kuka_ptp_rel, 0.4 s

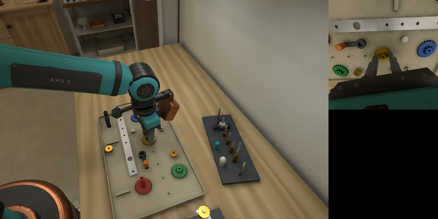R joints -9 6 107 0 67 -9, 681 103 829, -1 0 -100, -32 95 0, 31. Camera 674 -363 1381, 10 72 -69, 98 -18 -4

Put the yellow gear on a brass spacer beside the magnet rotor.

PTP_REL {A1 0.01, A2 0.11, A3 0.20, A4 0.00, A5 -0.31, A6 -0.01}
